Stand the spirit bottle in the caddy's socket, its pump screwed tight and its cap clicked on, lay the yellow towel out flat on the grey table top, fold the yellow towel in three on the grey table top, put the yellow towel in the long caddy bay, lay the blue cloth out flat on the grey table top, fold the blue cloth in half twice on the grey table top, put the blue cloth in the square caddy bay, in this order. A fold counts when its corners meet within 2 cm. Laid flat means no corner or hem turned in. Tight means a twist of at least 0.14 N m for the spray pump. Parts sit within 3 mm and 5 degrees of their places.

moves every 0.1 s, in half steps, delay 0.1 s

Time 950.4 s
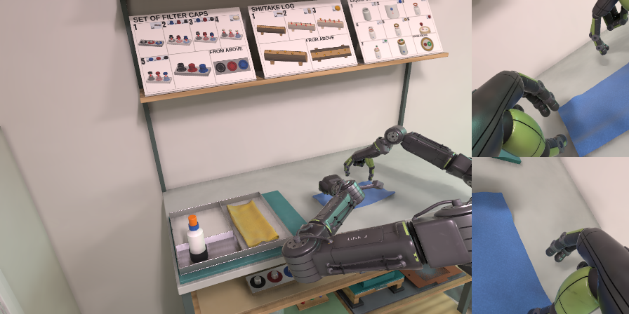C524 R616655529496600503414495551078t515500625i524593626m506593625r490540566l478539559e692627466 L579651487506587550515548414032t515476624i524430625m506430625r490460566l479461559e531624385

R478514471499466499500 L534512431530500496500
R481514474499468499500t500493499i500508500m500508500 L532512433530500496500
R481514477499468499500t500495499i499504500m500506500 L535514433530500496500e515538432
R483512480499474499500i500503500 L539516434527500499500
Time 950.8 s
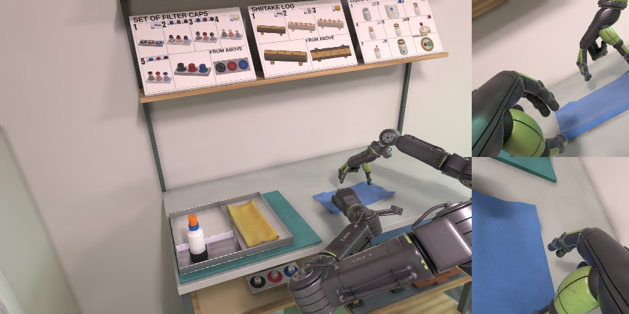C524 R611658524497600501404497528095t515492624i524603625m506602626r490540566l478539559e687626465 L586653473509573568516566427032t515476624i524430625m506430625r490460566l479461559e532634369

R488512481499480499500i500502500m500502500 L546518436525502500500
R489514483500482500500t500499500 L555524436524502499500
R489514483500482500500m500501500 L558528439524502499500
R492514486500484500500t500499500 L557528444523502500500e539540462
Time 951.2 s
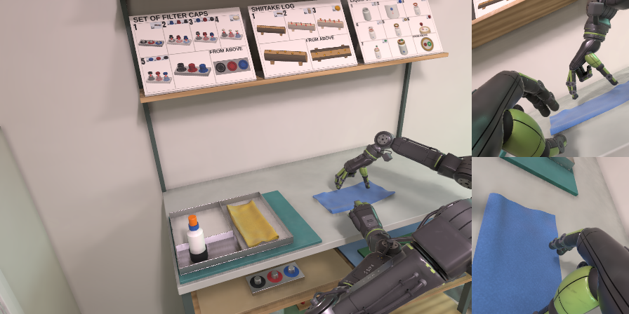C524 R607662520498600500401498512096t515489623i524605625m507605626r490540566l478539559e683624465 L596657459510559580517578440032t515476624i524430625m506430625r490460566l479461559e537642356

R495512489500484500500i500501500m500501500 L555526450521502502500
R497510491501488499500 L547518460518502502500
R500506494499492499500 L537514472513502502500
R501502496499496499500 L521506485506500500500
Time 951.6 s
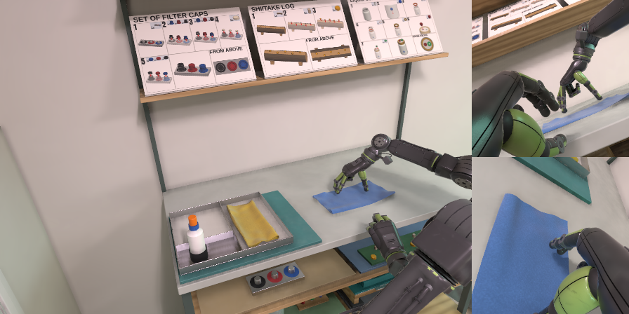C524 R606665518499600500400499502096t515488623i524605624m507606626r490540566l478539559e679623464 L607662450511547587515586451032t515476624i524430625m506430625r490460566l479461559e545650349

R501498499500498500500
hold
hold
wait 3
R504498499
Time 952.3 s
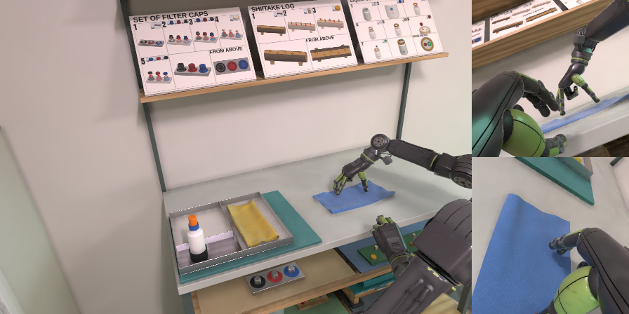C524 R606665518499600499400499500096t515488623i524605625m507606626r490540566l478539559e678622464 L608662449511546588516587453032t515476624i524430625m506430625r490460566l479461559e547652348

hold
hold
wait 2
R501500499
R501502499
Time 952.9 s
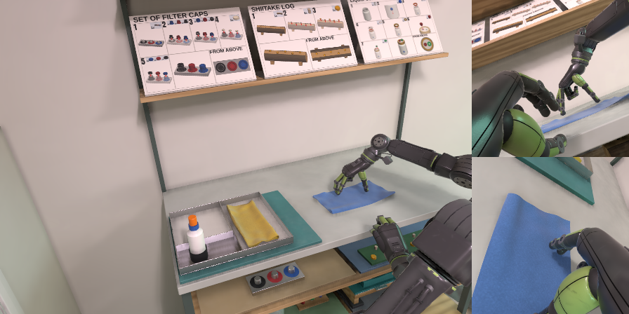C524 R606665518499600499400499500096t515488623i524605625m507606626r490540566l478539559e679622464 L608662449511546588516587453032t515476624i524430625m506430625r490460566l479461559e547652348

R501502499
hold
R503500497
hold
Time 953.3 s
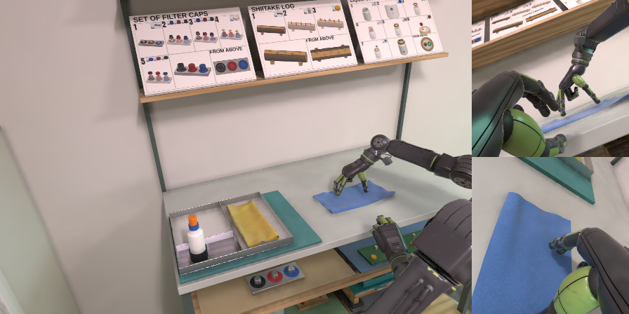C524 R606666518499600499400499500096t515488623i524605625m507606626r490540566l478539559e678622464 L608662449511546588516587453032t515476624i524430625m506430625r490460566l479461559e547652348

hold
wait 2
R501500499
hold
R501500499
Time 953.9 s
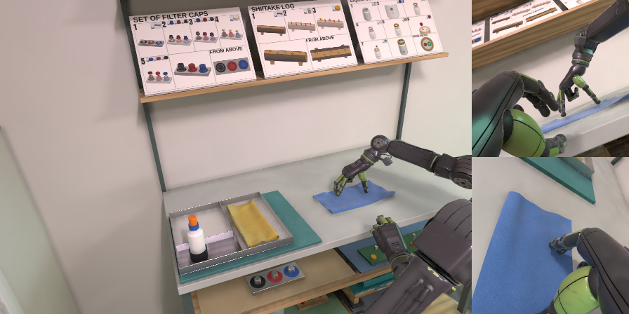C524 R606666518499600499400499500096t515488623i524605625m507606626r490540566l478539559e678623464 L608662449511546588516587453032t515476624i524430625m506430625r490460566l479461559e547652348

R504502499
R504502499
R503502497
R501502499
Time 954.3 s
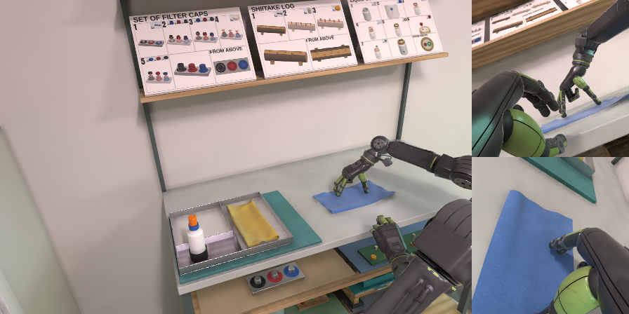C524 R606667518499600499400499500096t515488623i524605625m507606626r490540566l478539559e678623464 L608662449511546588516587453032t515476624i524430625m506430625r490460566l479461559e547652348

R501502499
R501500499
R501500499
hold
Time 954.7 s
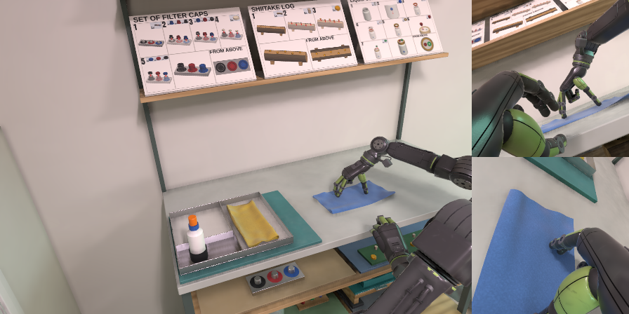C524 R606668518499600499400499500096t515488623i524605625m507606626r490540566l478539559e678623464 L608662449511546588516587453032t515476624i524430625m506430625r490460566l479461559e547652348

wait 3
R503500497
R503502497
R504502499
R503502500
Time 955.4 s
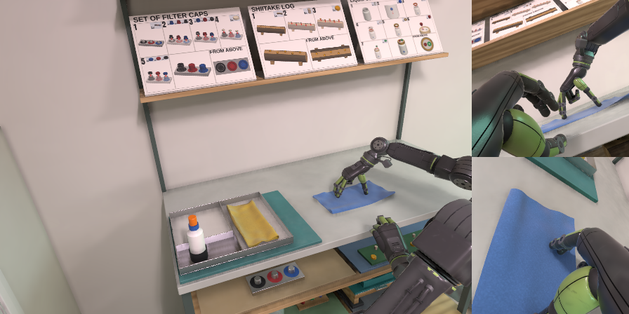C524 R606668518499600499400499500096t515488623i524605625m507606626r490540566l478539559e678623464 L608662449511546588516587453032t515476624i524430625m506430625r490460566l479461559e547652348

hold
R501502499
Rm499500500
R503502497500504500500
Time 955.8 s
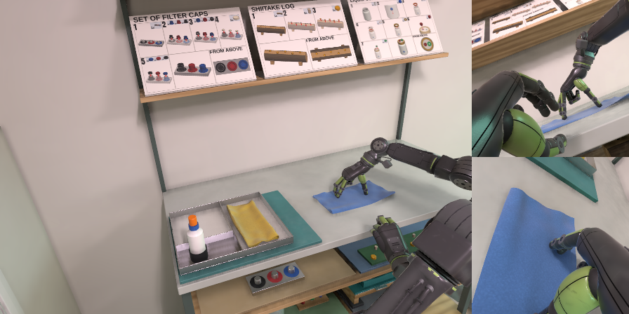C524 R606669518498600500400498500096t515488623i524605625m507606625r490540566l478539559e678623464 L608662449511546588516587453032t515476624i524430625m506430625r490460566l479461559e547652348

R503502497500508500500
R506502497500514497500
R504502496499522499500t501500500
R506504494500526500500
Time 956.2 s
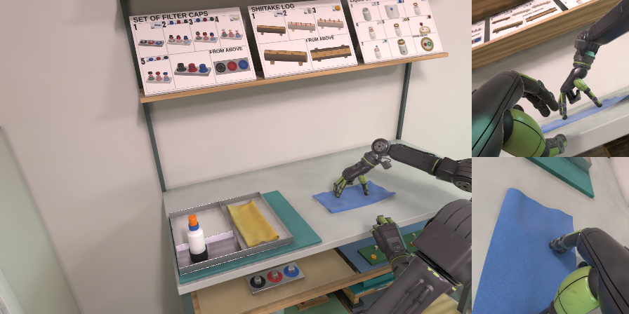C524 R606669518499600500400499508096t514488623i524605625m506607625r490540566l478539559e680626463 L608662449511546588516587453032t515476624i524430625m506430625r490460566l479461559e547652348

R506502494500526500500
R506502494499526499500
R504504496499528499500
R504504496500528500500m499498500
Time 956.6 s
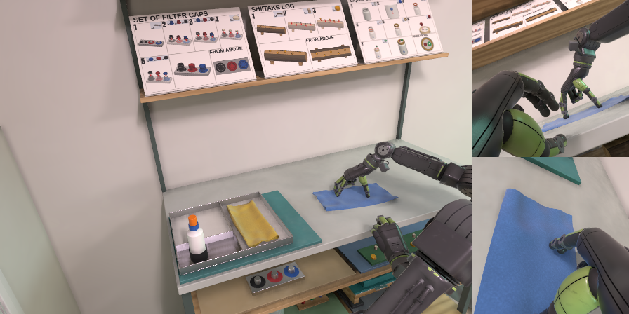C524 R606669517498600500404498527096t515488623i524605625m506608625r490540566l478539559e684631462 L608662449511546588516587453032t515476624i524430625m506430625r490460566l479461559e547652348

R504504493500526500500t501500500
R506502492499526499500t502500500
R506502492499528499500
R507504490500528500500t502501500
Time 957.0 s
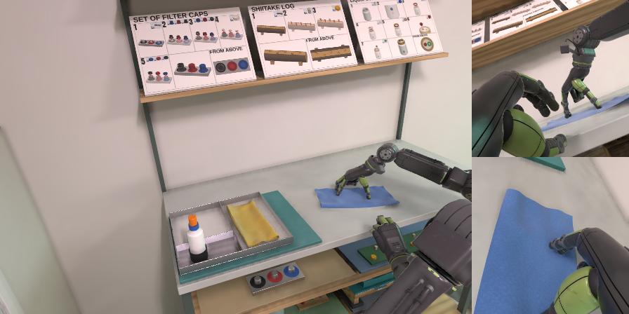C524 R607669516498600500411498545096t515487623i524605625m506607625r490540566l478539559e687635460 L608662449511546588516587453032t515476624i524430625m506430625r490460566l479461559e547652348

R507504490500526500500m500498501
R507504490499526499500
R504504490499526499500
R504504490499524499500
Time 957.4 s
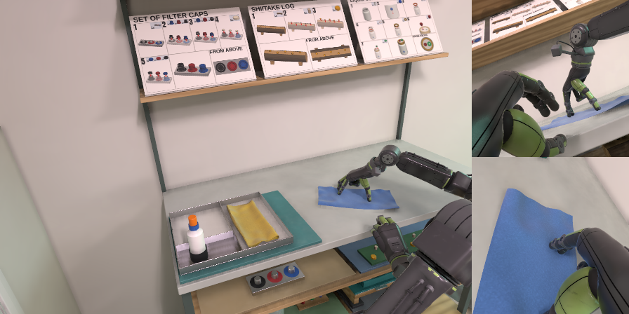C524 R608669515498600501421498561096t515488623i524605625m506607625r490540566l478539559e688638458 L608662449511546588516587453032t515476624i524430625m506430625r490460566l479461559e547652348

R504504493499520499500t501501500m500497501
R504504496499514499500t501502500
Rt501504501
hold
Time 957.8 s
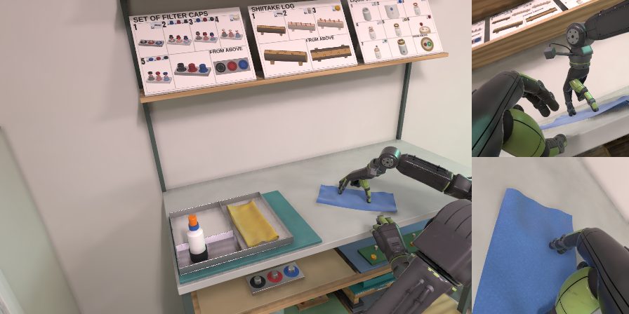C524 R608669514498600501429498571096t516489623i524605625m507607625r490540566l478539559e688640457 L608662449511546588516587453032t515476624i524430625m506430625r490460566l479461559e547652348

hold
Rt500502500m499497501
hold
Rm499496501
hold
Rt500501501
hold
R506504497
Rt499501500
Rt499500499
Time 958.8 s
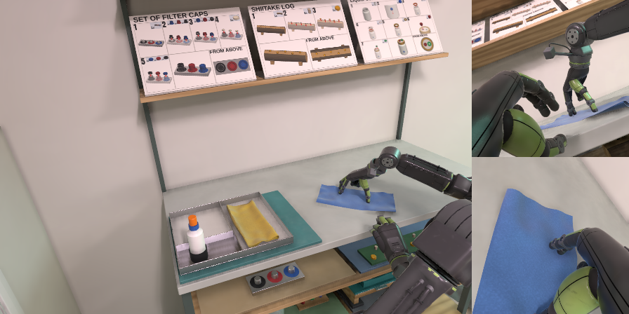C524 R608669514498600501429498571096t516492624i524605625m506606626r490540566l478539559e688640457 L608662449511546588516587453032t515476624i524430625m506430625r490460566l479461559e547652348

Rm500497500
hold
Rt500501500
Rt500501501
hold
Rm500498501
hold
Rt499500500
Rt499500499
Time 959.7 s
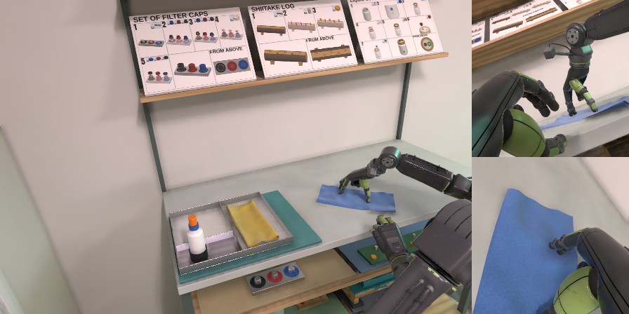C524 R608669514498600501429498571096t516493624i524605625m506606625r490540566l478539559e688640457 L608662449511546588516587453032t515476624i524430625m506430625r490460566l479461559e547652348

hold
Rm500499500
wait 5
Rt501500500
hold
hold
Rm499499501
hold
hold
Rt500499501m500500501
Rt499496501
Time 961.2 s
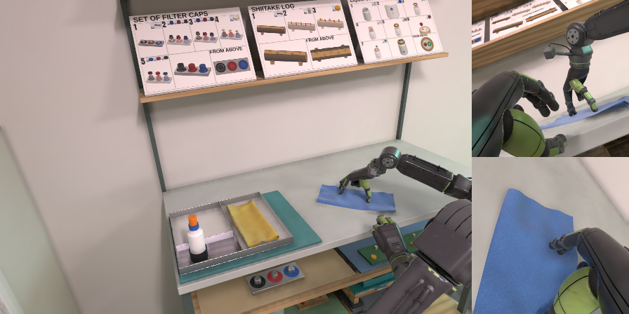C524 R608669514498600501429498571096t516492623i524605625m506606625r490540566l478539559e688640457 L608662449511546588516587453032t515476624i524430625m506430625r490460566l479461559e547652348

hold
R504504499499500499500t500497499
Rt500498499
hold
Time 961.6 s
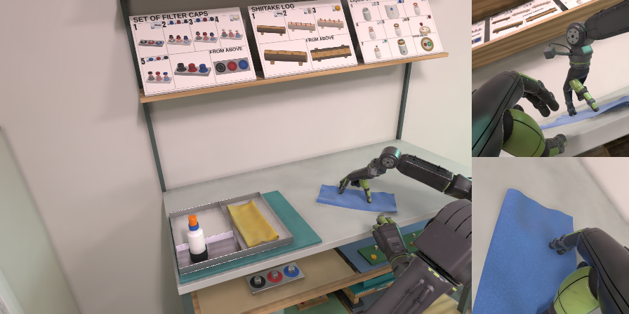C524 R608669514498600501429498571096t515488623i524605625m506606626r490540566l478539559e688640457 L608662449511546588516587453032t515476624i524430625m506430625r490460566l479461559e547652348

hold
Rt500500501m500500499
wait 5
Rt500501501
hold
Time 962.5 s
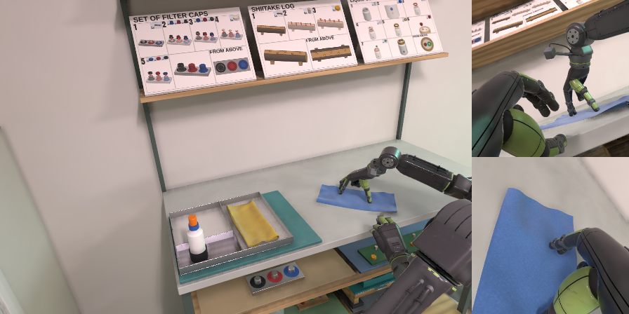C524 R608669514498600501429498571096t515487623i524605625m506606625r490540566l478539559e688640457 L608662449511546588516587453032t515476624i524430625m506430625r490460566l479461559e547652348

Rm499500501
R503504497t499501500
R504504496500504500500
R504504493500510500500
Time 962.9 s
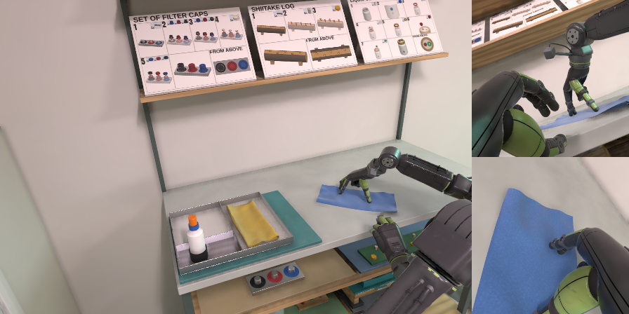C524 R608669514498600501430498571096t515488623i524605625m506606625r490540566l478539559e688640457 L608662449511546588516587453032t515476624i524430625m506430625r490460566l479461559e547652348

R507502490499516499500
R507502487499522499500t501500500m500499500
R507502485499526499500
R507502485500526500500t502499500
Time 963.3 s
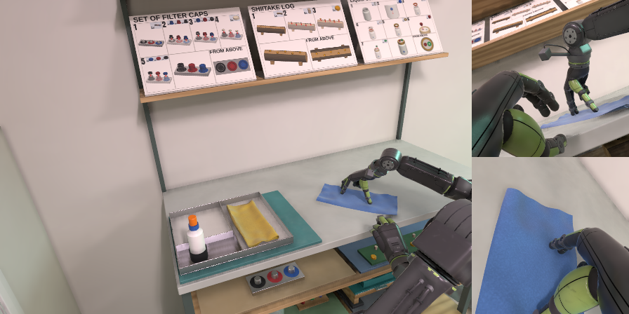C524 R609669512499600501439498580096t514489623i524605625m506608625r490540566l478539559e688642455 L608662449511546588516587453032t515476624i524430625m506430625r490460566l479461559e547652348

R507502485500528500500
R507502485499528499500m500498500
R506504483499528499500
R507502482500528500500m500498501
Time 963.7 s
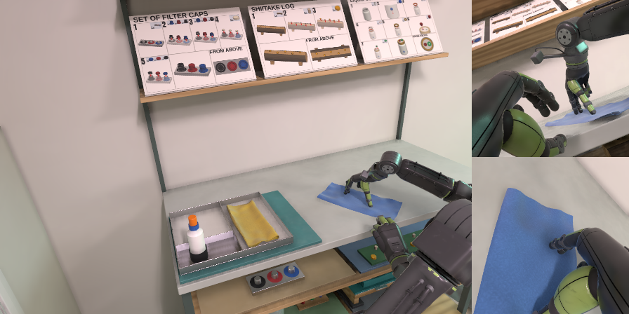C524 R610669509499600501456498590096t515488623i524605625m506607625r490540566l478539559e686644453 L608662449511546588516587453032t515476624i524430625m506430625r490460566l479461559e547652348

R507502479500528500500t501500500
R507502479499528499500m500498501
R507504479499528499500
R509504478500528500500t501500500
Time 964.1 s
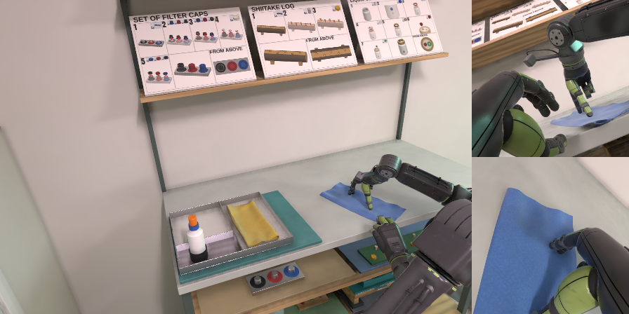C524 R611669506499600502476498597096t515488623i524605625m507607625r490540566l478539559e683646450 L608662449511546588516587453032t515476624i524430625m506430625r490460566l479461559e547652348

R510502476499528499500m499497500
R510502473499528499500
R510502473500526500500
R510502476500520500500
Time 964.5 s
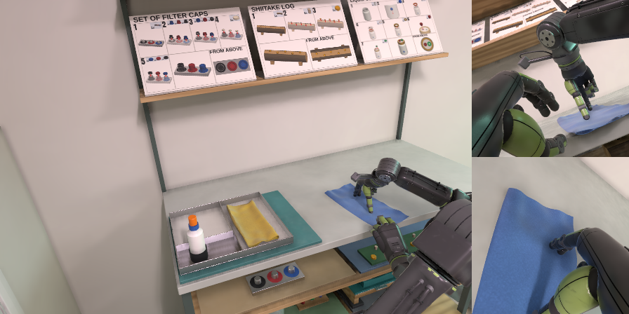C524 R612669501500600502496498600096t516488623i524605625m506606625r490540566l478539559e680648447 L608662449511546588516587453032t515476624i524430625m506430625r490460566l479461559e547652348

R506502483499512499500
R503502492499506499500
Rt500500499
R503502497
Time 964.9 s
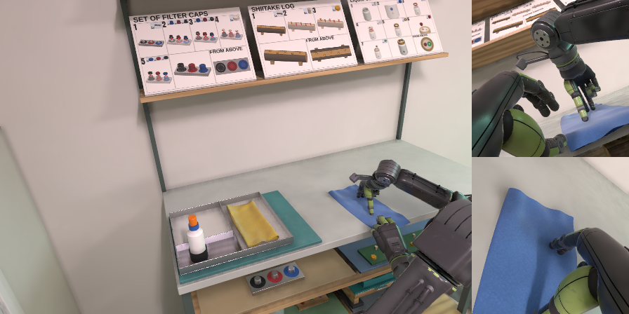C524 R613669499500600502504498600096t516487623i524605625m506606625r490540566l478539559e679649445 L608662449511546588516587453032t515476624i524430625m506430625r490460566l479461559e547652348

Rt500499499m500499501
Rt500497499
R506494497500498500500t500499501
R506480497500496500500t500501501m500499500e514488520 L503500500
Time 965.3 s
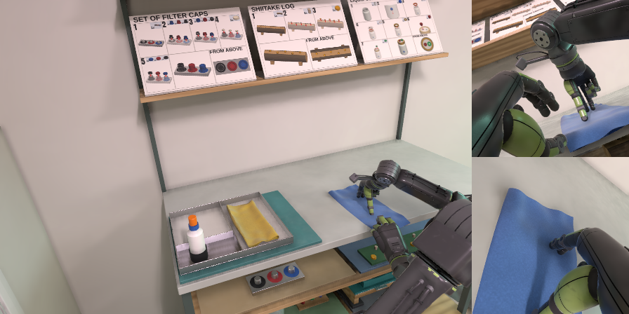C524 R613669499500600502503498600096t516486622i524605625m506606626r490540566l478539559e679649445 L608662449511546588516587453032t515476624i524430625m506430625r490460566l479461559e547652348

R509466497504492501500t499509503i500498501m500499500 L504500501
R514460495511488506500t500515504i500494502m500496500r500500498l501500499e532496516
R526462489515484510500t500507502i500496501m500496500r500501500l501500500
R537464486520482512500t500503500i500497500m500491500r500500501
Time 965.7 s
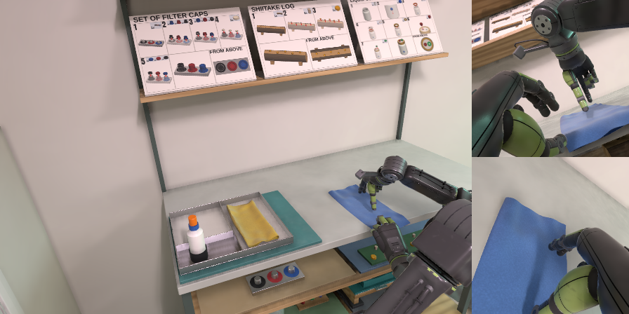C524 R615662498497600508497492600090t515496625i524601626m506603626r490540565l479539559e683648449 L608662449511546588516587453032t515476624i524430625m506430625r490460566l479461559e547652348

R543472484522482512500t500506499i500492499m500489499r500500501l500500501
R544478480524482513500m500489499
R546486475525482515500i500496498m500488500
R544490471525484515500t500505498i500492499m500495500 L501498501
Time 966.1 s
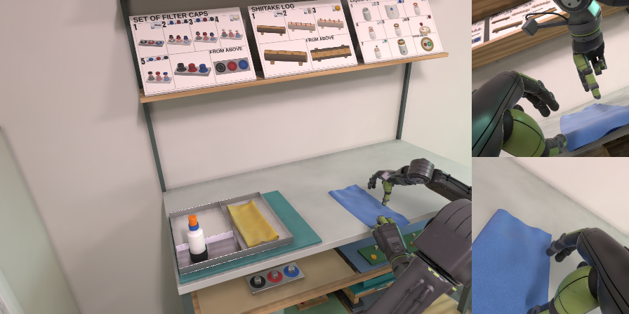C524 R624656495486596524485474595072t515504625i524591626m506590625r490540566l479539560e698653447 L608663449511546588516587453032t515476624i524430625m506430625r490460566l479461559e547652348

R543494467524484516500t500509499i500488500m500495500 L501500501
R546496464525484517500t500510500m500495500
R546498461527486516500t500501500i500498500m500496500e600506456
R542500457527486516500t500505500i500498500m500496500r500500499l500500499 L503500500
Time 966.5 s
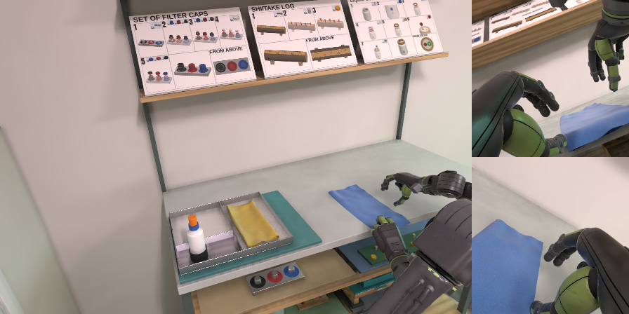C524 R633655488471587539478454586054t515513624i524580625m506582625r490540566l479539560e719657439 L608663449511546588516587453032t515476624i524430625m506430625r490460566l479461559e547652348

R533502454525486517500t500503500i500495500m500496500r500500499l500499500 L501502501
R526504450525486517500t500510500i500495500m500495500r500501500 L501502501
R521506444525488517500t500504500i500495500m500495500r500500501l500500501 L501504501501502499500
R518512435527490516500t500504500i500495500m500495500 L500504503
